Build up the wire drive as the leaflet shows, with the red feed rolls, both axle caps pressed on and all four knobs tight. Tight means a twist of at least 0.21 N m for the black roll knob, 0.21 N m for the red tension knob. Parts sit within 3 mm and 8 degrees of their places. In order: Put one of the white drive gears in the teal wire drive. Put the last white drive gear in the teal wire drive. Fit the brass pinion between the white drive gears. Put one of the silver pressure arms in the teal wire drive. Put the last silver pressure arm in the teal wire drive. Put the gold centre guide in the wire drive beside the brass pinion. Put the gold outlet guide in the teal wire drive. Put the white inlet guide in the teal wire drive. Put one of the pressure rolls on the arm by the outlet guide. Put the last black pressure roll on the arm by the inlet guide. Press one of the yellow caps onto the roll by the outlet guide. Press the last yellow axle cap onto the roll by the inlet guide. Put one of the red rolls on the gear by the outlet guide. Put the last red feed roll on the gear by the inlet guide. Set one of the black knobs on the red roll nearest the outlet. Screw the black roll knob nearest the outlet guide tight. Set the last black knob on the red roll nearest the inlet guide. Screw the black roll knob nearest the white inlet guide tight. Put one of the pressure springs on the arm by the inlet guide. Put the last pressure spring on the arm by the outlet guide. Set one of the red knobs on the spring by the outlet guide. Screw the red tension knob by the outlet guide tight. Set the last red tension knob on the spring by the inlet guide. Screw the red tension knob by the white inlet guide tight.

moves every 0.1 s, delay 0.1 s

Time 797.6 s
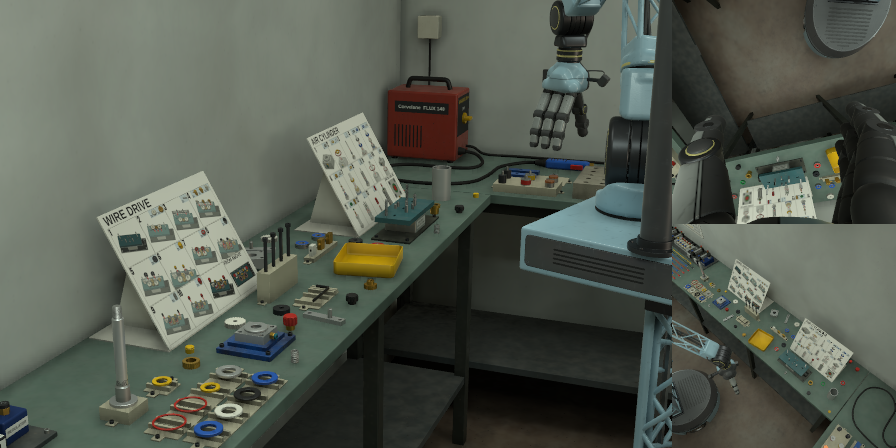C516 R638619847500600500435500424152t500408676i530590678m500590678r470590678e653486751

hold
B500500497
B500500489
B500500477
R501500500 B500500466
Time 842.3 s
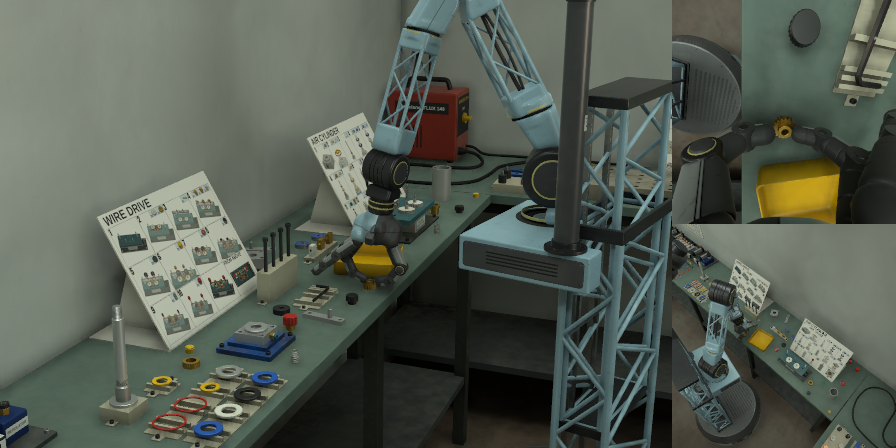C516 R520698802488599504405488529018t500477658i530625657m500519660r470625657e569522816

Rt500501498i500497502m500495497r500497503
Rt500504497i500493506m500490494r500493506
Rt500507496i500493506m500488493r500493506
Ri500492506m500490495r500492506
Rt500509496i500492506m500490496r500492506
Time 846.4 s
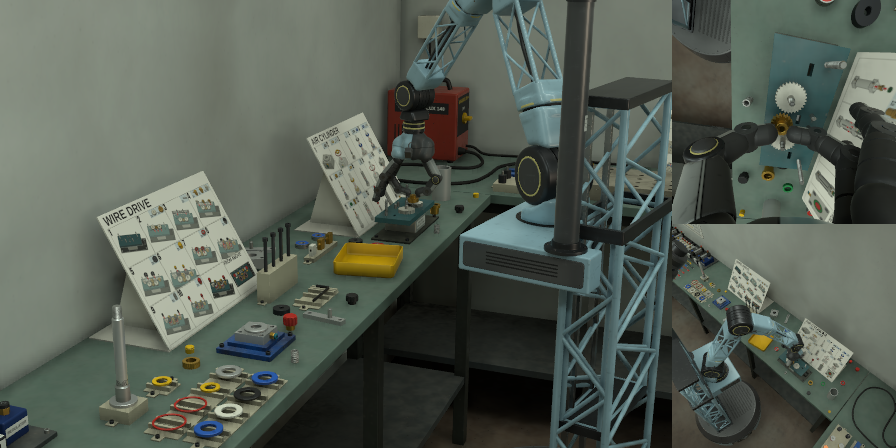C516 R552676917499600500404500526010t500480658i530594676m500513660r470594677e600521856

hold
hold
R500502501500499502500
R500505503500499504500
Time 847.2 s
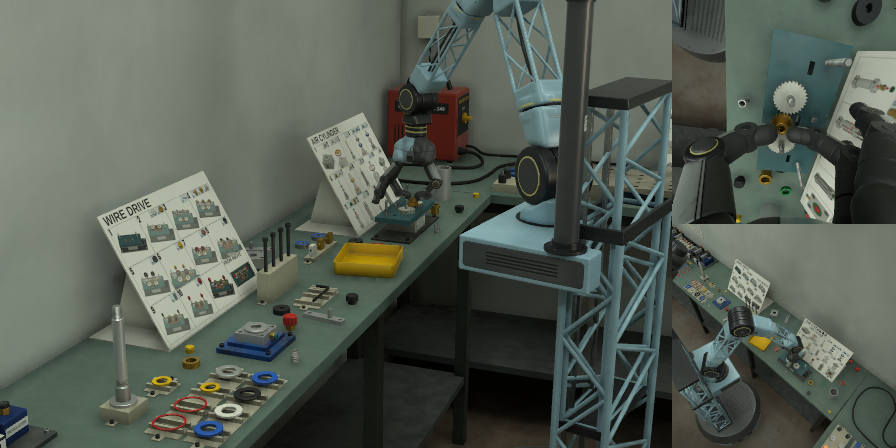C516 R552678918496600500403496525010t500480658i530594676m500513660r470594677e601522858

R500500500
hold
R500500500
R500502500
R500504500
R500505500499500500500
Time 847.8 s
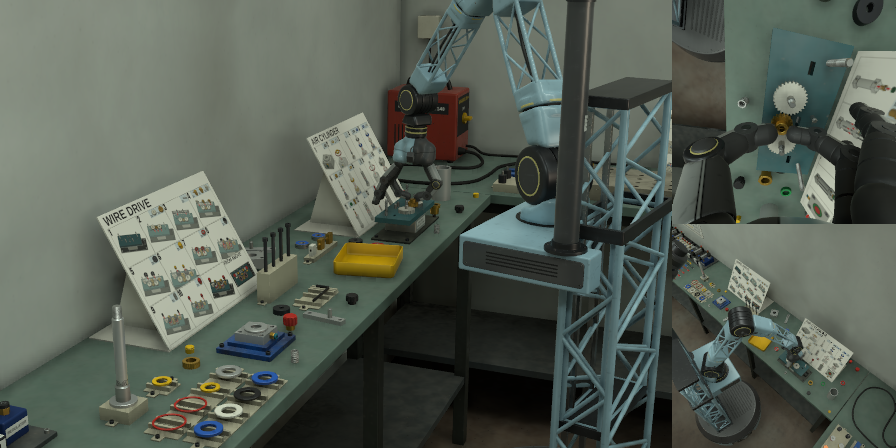C516 R552679918496600500403496525010t500480658i530594676m500513660r470594677e601522858

R500505500t500506497m500490494
Rt500502499m500496498
Rt500499500m500501500
hold
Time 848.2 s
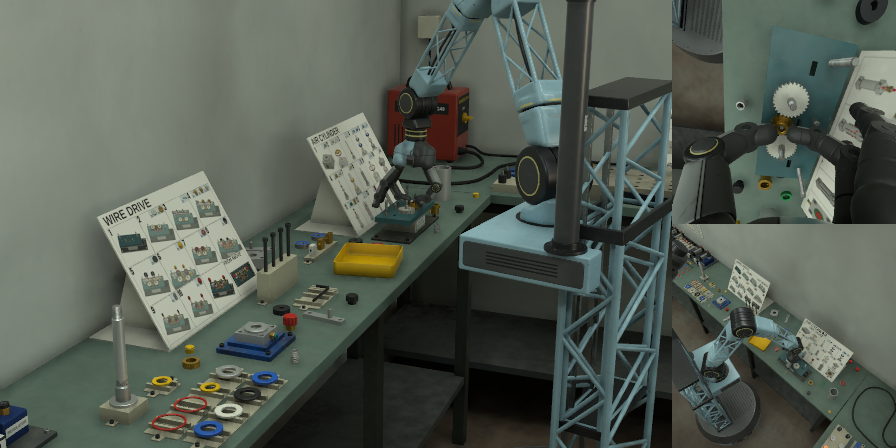C516 R552681918496600499403496526010t500480659i530594676m500513660r470594677e601523860

R500500500t500498500m500502500
Ri500504498m500503500r500504498
Ri500515493m500504500r500517491
Rt500501499i500522488r500520488
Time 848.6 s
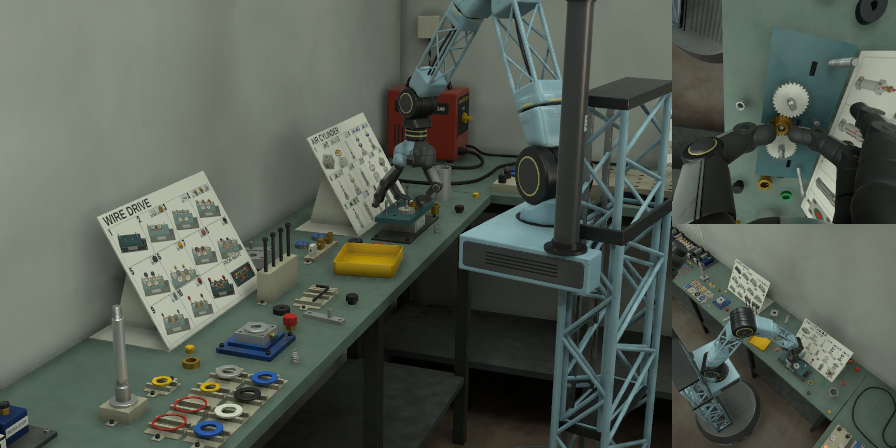C516 R552681918496600499403496526014t500478659i530596675m500515660r470596676e601523860

R500499500i500520488r500520487
R500493500i500515489r500514490
R500487498t500499500i500510492m500502500r500511492
R497481489500497500500t500498500m500503500
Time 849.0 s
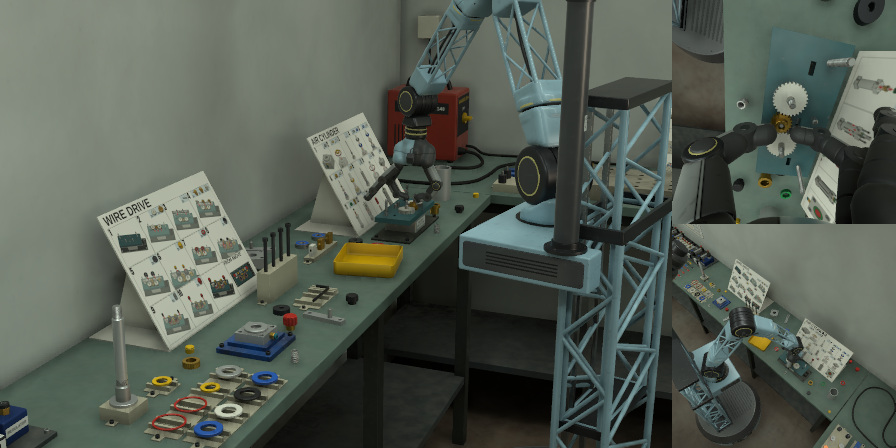C516 R552678917496600499403496525016t500479658i530621660m500518660r470622660e602522857

R493480477500492500500i500504497r500503497
R488485462499485500500
R483493451498479500500i500501499r500503497
R481498445498476500500r500504496
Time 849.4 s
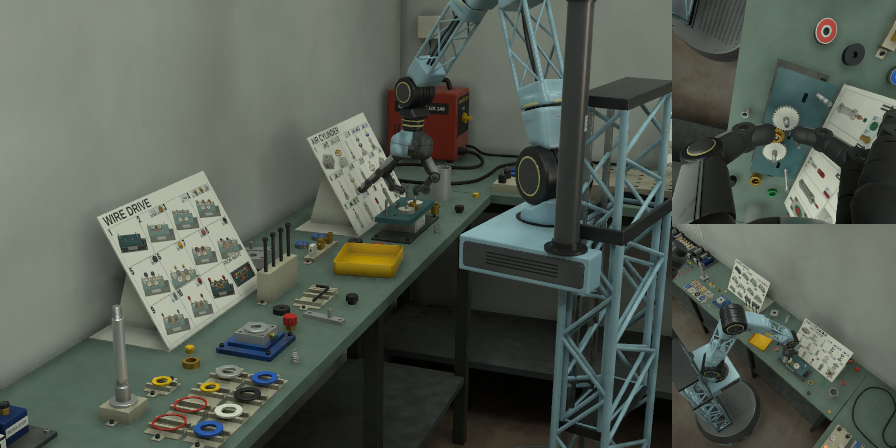C516 R548672905496600498400496509020t500477658i530625657m500521660r470621660e604518850

R480500441498476500500
R480500440498476500500
R480500440498477499500r500505496
R480500440498477499500
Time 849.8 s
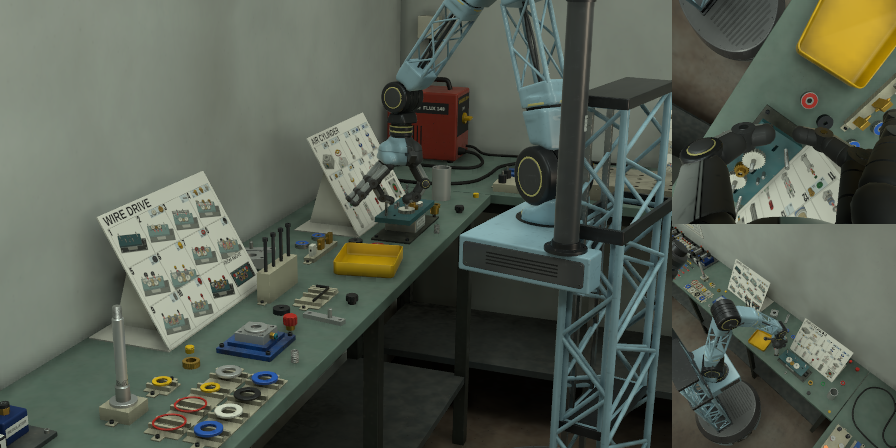C516 R538671876498600495405497468020t500477658i530625657m500521660r470622659e603514838

R480500439498477500500r500503497
R480501440498477500500
R480500440497477500500
R480500440497477500500
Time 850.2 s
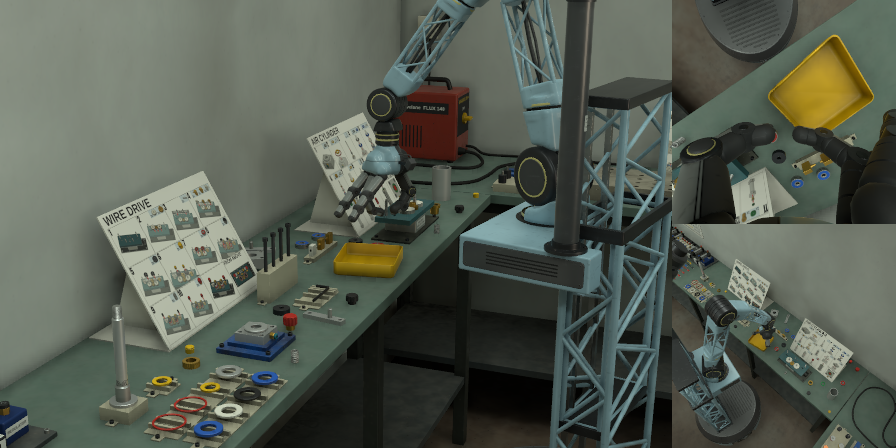C516 R531671853501600493419497441020t500477658i530625657m500521660r470625656e601514833

R480500440498477500500
R479500440498477499500
R479501440498477499500
R479501439498477499500
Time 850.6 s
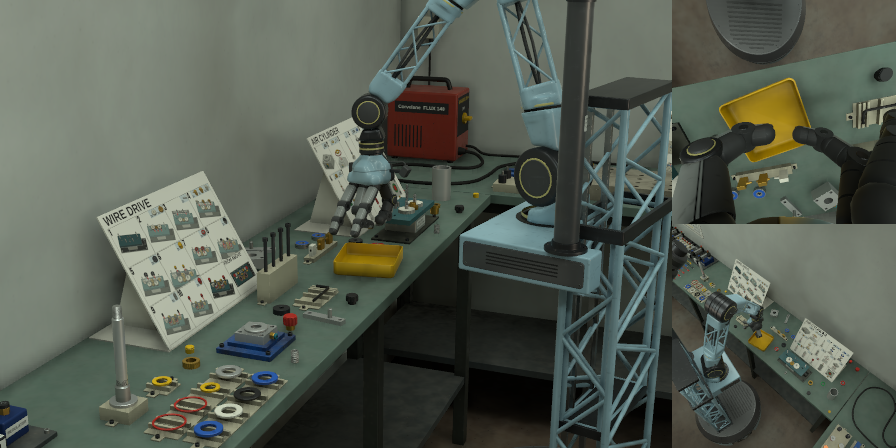C516 R521672823506600492449497414020t500477658i530625657m500521660r470625656e593515830

R479500439498477499500e474508503
R480500439498477499500e471510503
R480500440498477499500
R480500440499477499500
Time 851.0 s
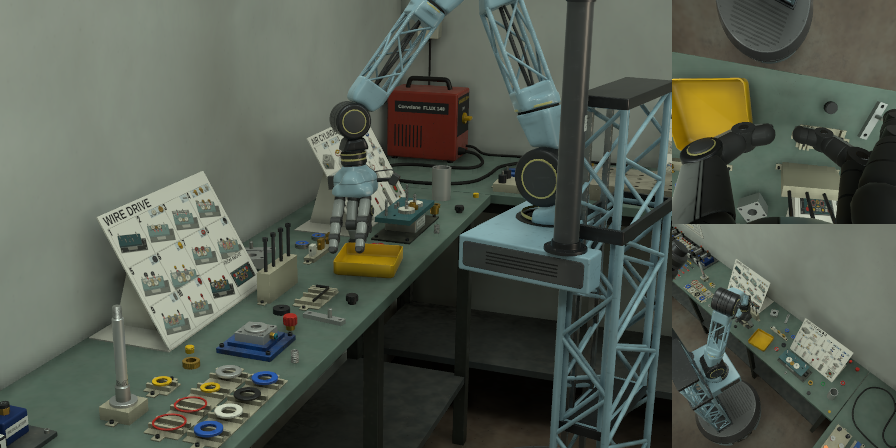C516 R513671796510599494482496402020t500477658i530625657m500521660r470625656e580519829

R480501439499477499500
R480502439499477499500
R480503440499476499500
R481509442499476499500
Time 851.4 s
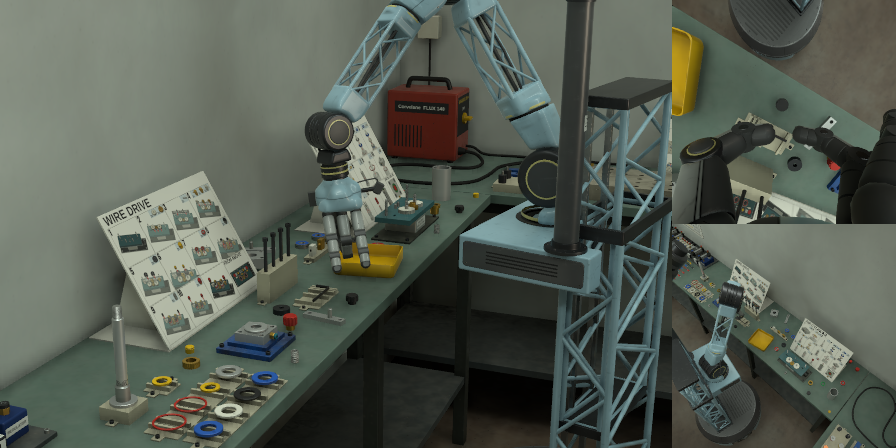C516 R505672773514599498513496401020t500477658i530625657m500521660r470625656e567524827

R482517446499478499500
R486524457499482499500
R491527470499485500500
R496523485499492501500
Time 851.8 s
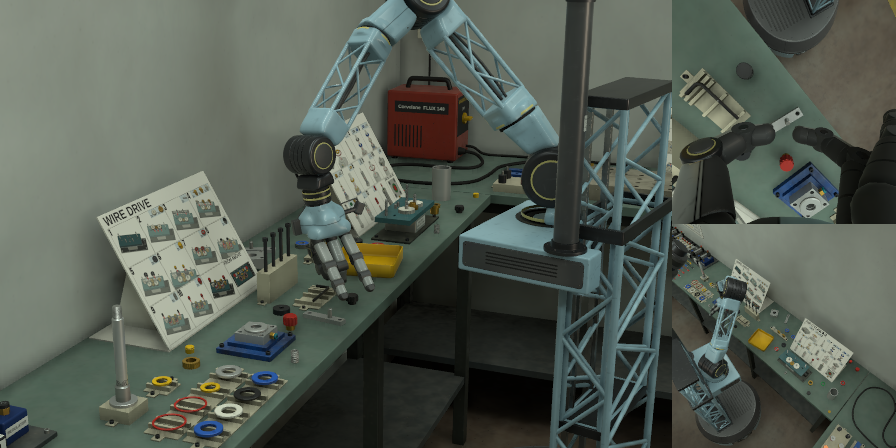C516 R498682751517599502546494411020t500477658i530625657m500521660r470625656e543539818

R499517495
R500508500499500501500
R500502501
hold
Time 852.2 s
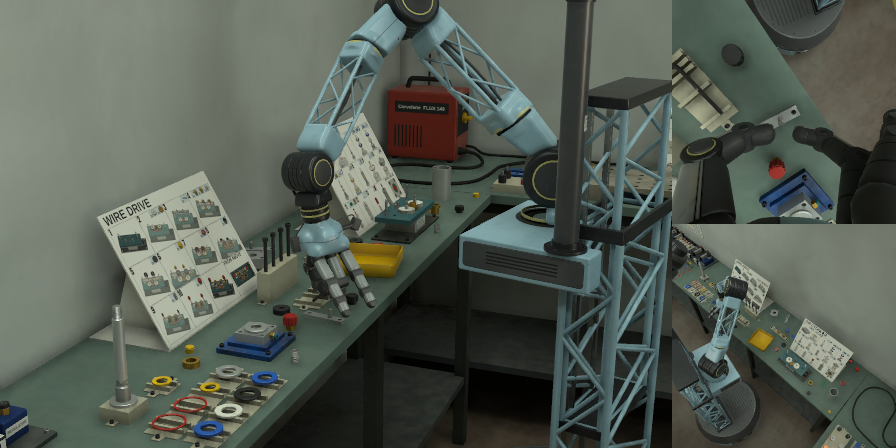C516 R497686749516599502548494412020t500477658i530625657m500521660r470625656e540542817

R500500500500500500500
hold
R500500501
hold
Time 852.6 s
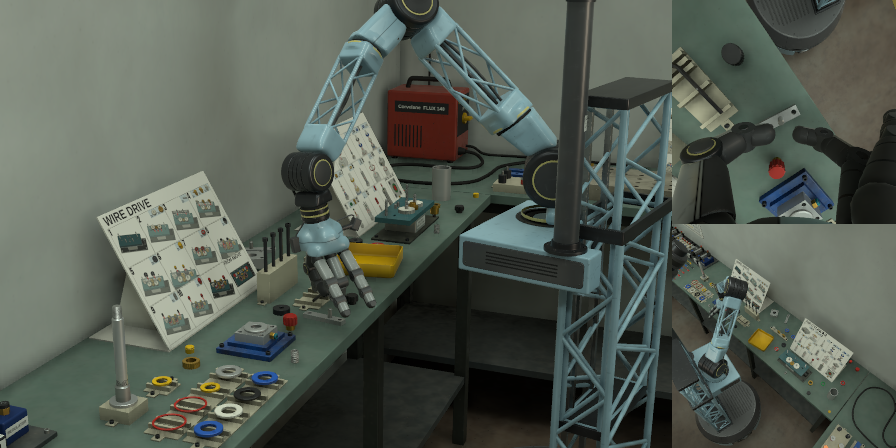C516 R497687749516599502548494412020t500477658i530625657m500521660r470625656e540542817

hold
R501504500
R501508501
R501513502500499500500
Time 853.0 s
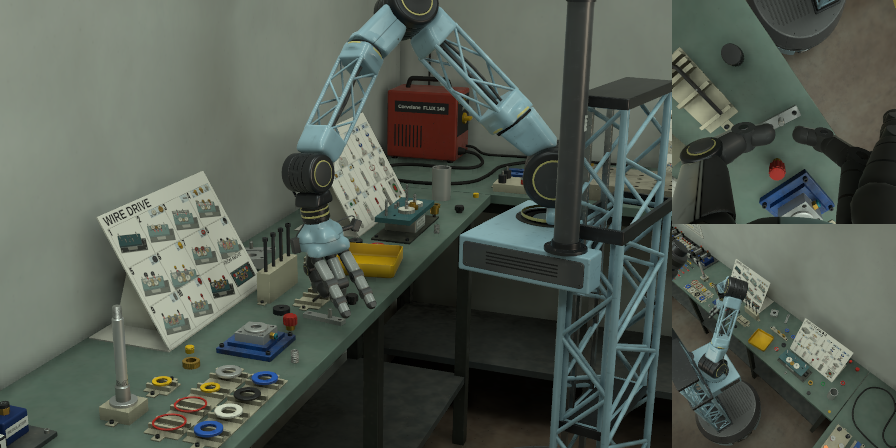C516 R497688749516599502548494412020t500477658i530625657m500521660r470625656e539542817

R501516502
R500516501
R500514500
R501511500
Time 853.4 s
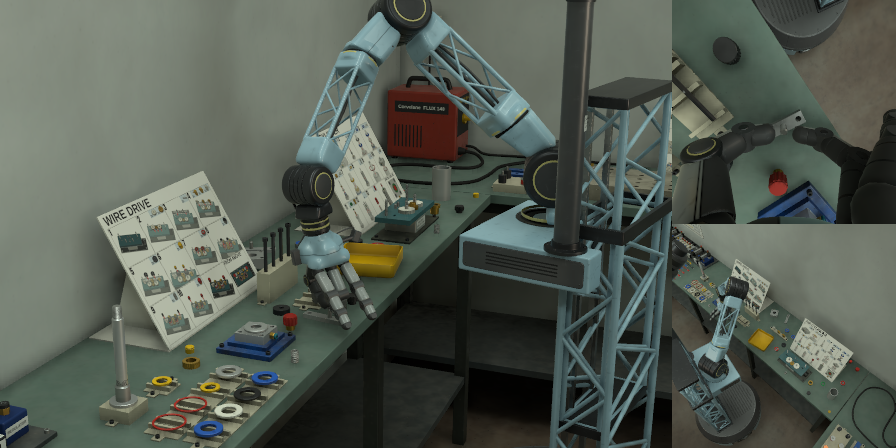C516 R497695750516599502548494413020t500477658i530625657m500521660r470625656e535546816

R501509501
R500505501
hold
Rt500501501m500498500
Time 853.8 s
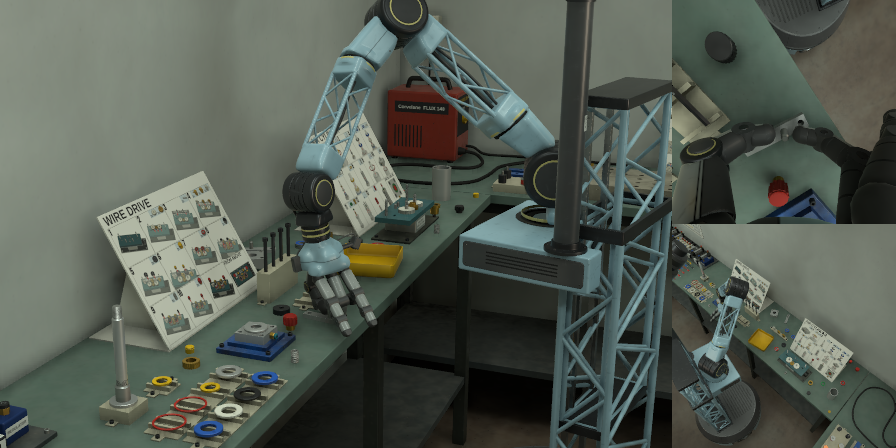C516 R498697750516599502548494413020t500477657i530625657m500521660r470625656e534547816

Rt500504501m500495500
hold
Rt500504500m500495500
Rt500504500m500495500
Rm500495500
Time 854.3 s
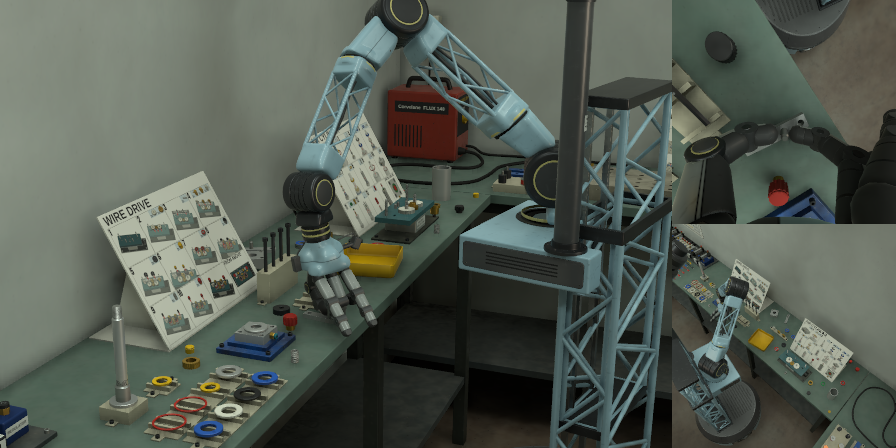C516 R498697750516599502548494413011t500481658i530625657m500516660r470625656e534547816

Rt500503500m500501500
Rt500504500m500502500
Rt500503498i500497502m500491496r500497503
Rt500507495i500493506m500482490r500493506
Rt500511492i500493506m500476485r500493506
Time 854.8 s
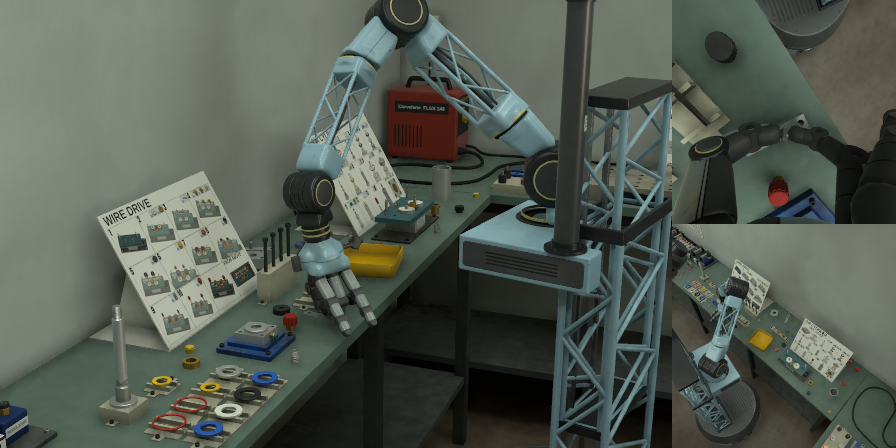C516 R498697750516599502548494413005t500485658i530623658m500513660r470624657e534547816

Ri500492506m500479487r500492506
Rt500512493i500492506m500479487r500492506
Ri500492506r500492506
Ri500492505r500492505
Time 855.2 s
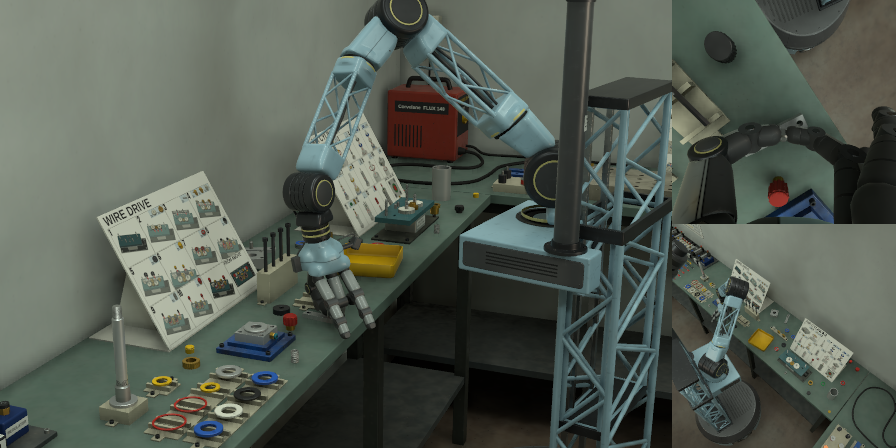C516 R498697750516599502548494413003t500485657i530615665m500511659r470616664e534547816

R500499500i500492505r500492505
R500494501i500492505r500492505
R501488503500501500500i500492505r500492505
R504482511500503500500i500492504r500492505
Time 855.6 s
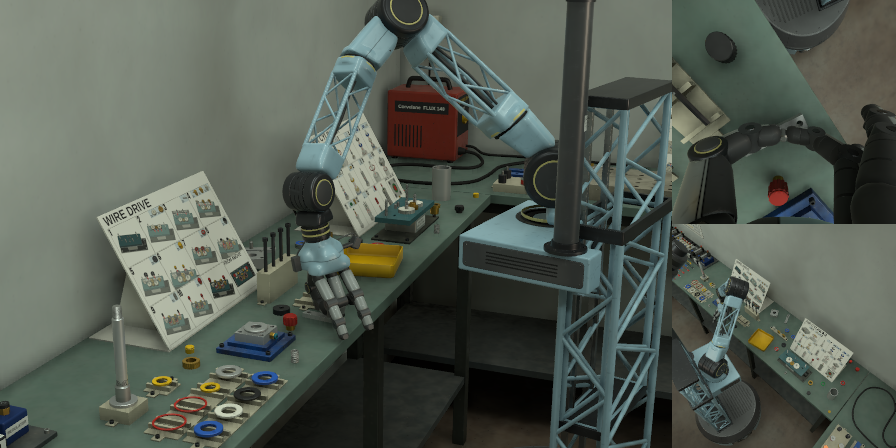C516 R498697750516599502548494413003t500485657i530605671m500511659r470606671e535547816

R506475521500506500500
R508466532500510500500
R510460539500512500500i500497501r500499500
R512458544500512499500
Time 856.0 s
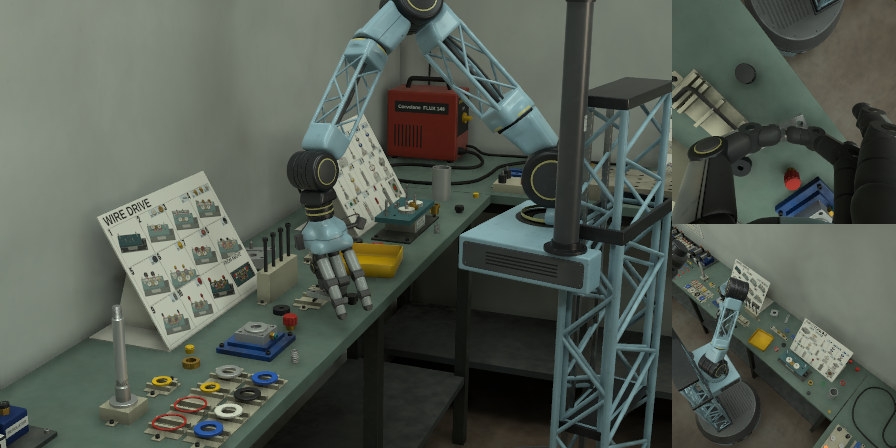C516 R500686759515599501540494409003t500485657i530597675m500511659r470599675e545538822

R513460547500513499500
R513467550500513499500r500498501
R514474552500513499500
R515482556500513499500
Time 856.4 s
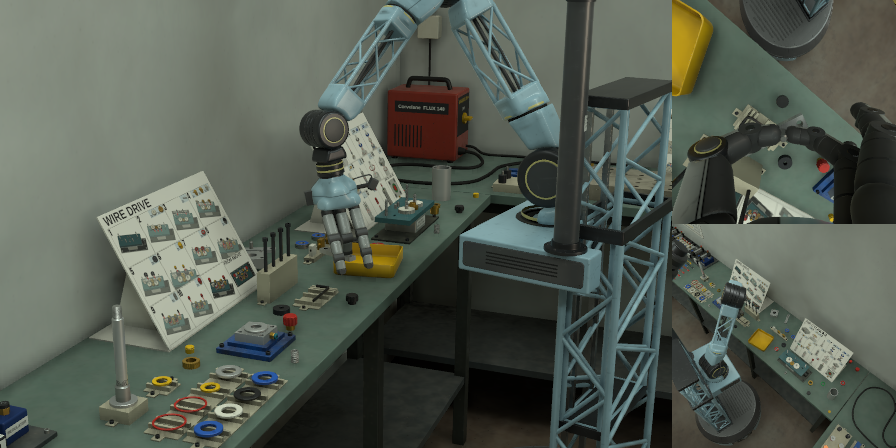C516 R505669779515599497522494403003t500485657i530595676m500511659r470598675e567524830

R516489559501514499500
R516495561501514499500
R516499561500513499500
R517500561500512499500
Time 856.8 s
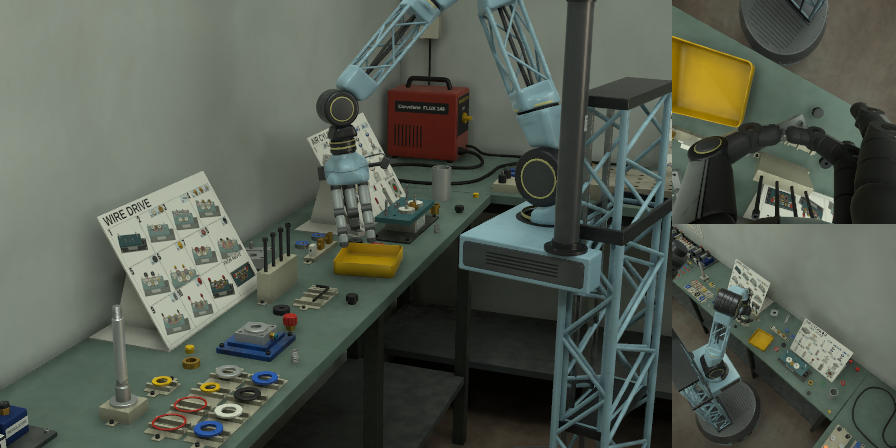C516 R512663804514599494501494400003t500485657i530595676m500511659r470596676e585518833

R516500561501512499500
R516500560501513499500
R516500561501513500500
R517499561501513500500
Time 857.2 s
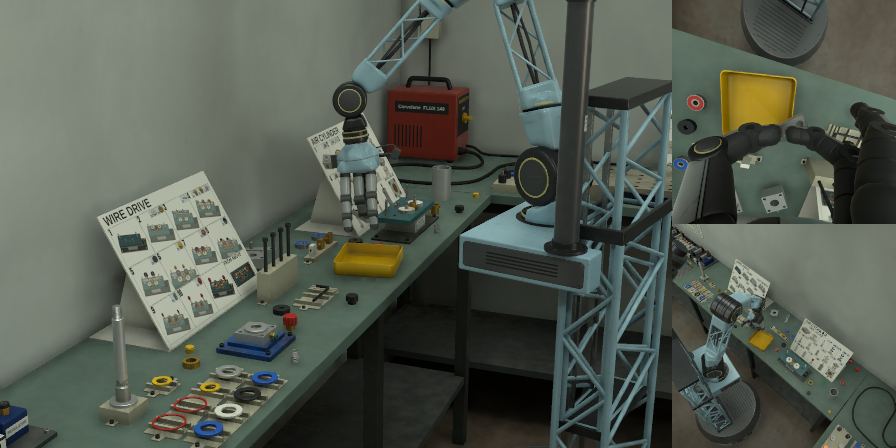C516 R520664834513599490479493402003t500485657i530595676m500511659r470596676e596516837

R517499560501512500500
R516500560501512499500
R516500561501513499500
R516500561501513500500
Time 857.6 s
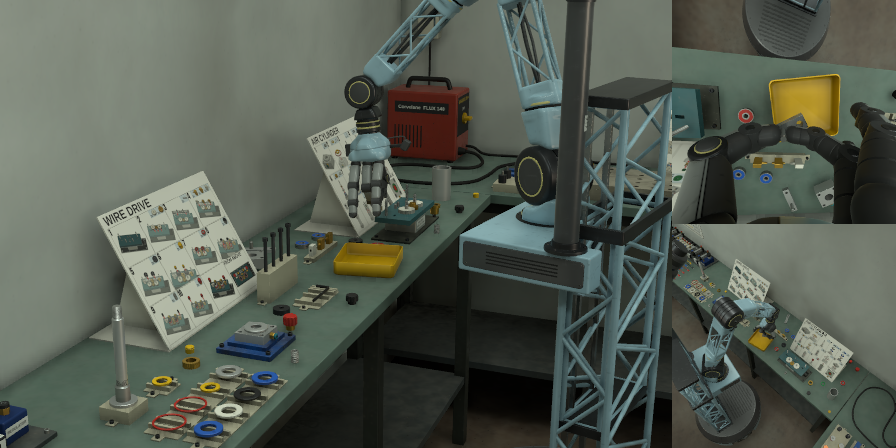C516 R527663861511599488461493408003t500485657i530595676m500511659r470596676e600517843

R516500561501513500500e508506522
R516500561501513499500e507507524
R516500561501512499500e506508523
R516500560501512500500e505509523
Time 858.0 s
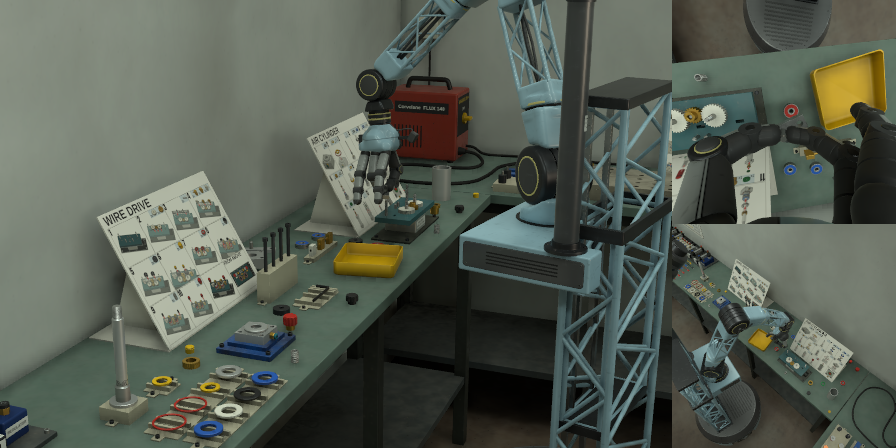C516 R533663884509599486445493417003t500485657i530595676m500511659r470596676e603519851

R516500560501513500500e505510524
R516500560501514500500e505511525
R516501559501514500500
R515502552501511499500
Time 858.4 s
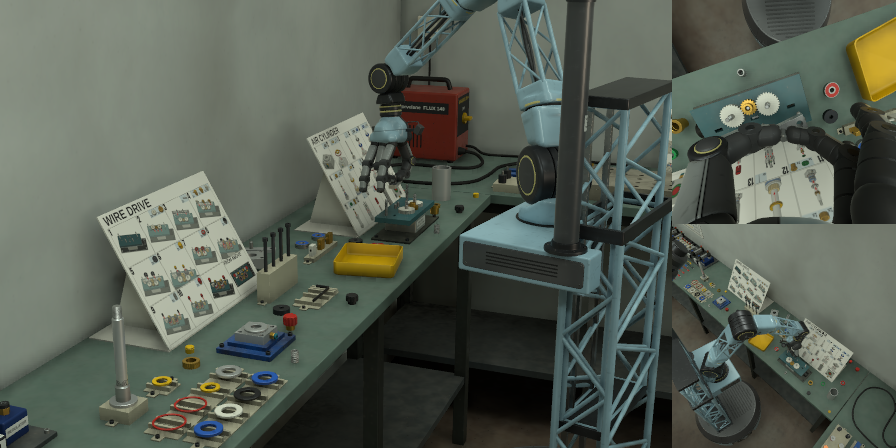C516 R541663914506599484428493431003t500485657i530595676m500511659r470596676e605525866

R511504541501507499500
R506509523502504500500
R502512508
R500509500501500500500
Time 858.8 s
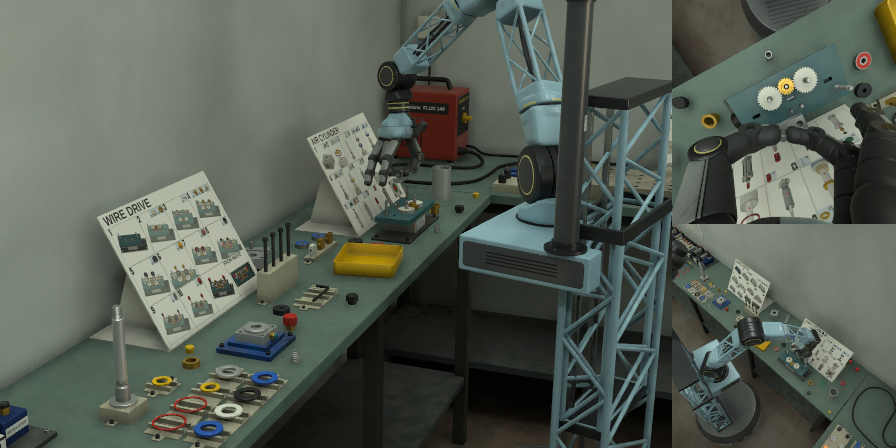C516 R545667929505599484421494439003t500485657i530595676m500511659r470596676e605529873

hold
hold
hold
hold
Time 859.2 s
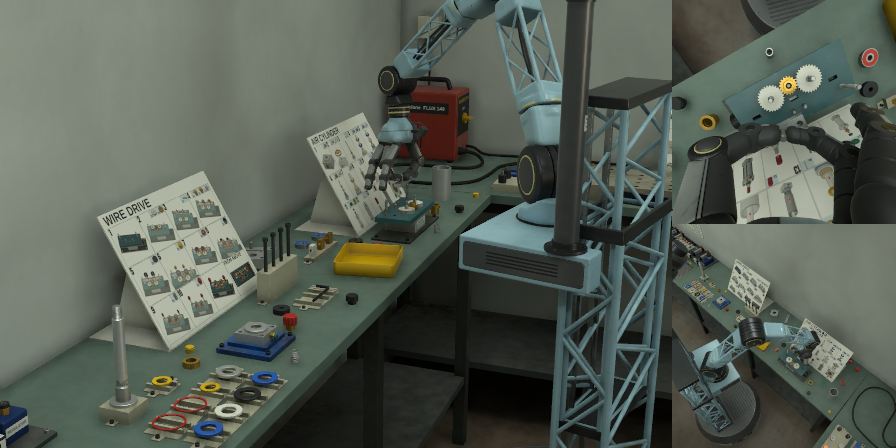C516 R545668929505599485421494439003t500485657i530595676m500511659r470596676e605529873

R499504499501499500500
R499509498502499500500
R500510499
R500507500
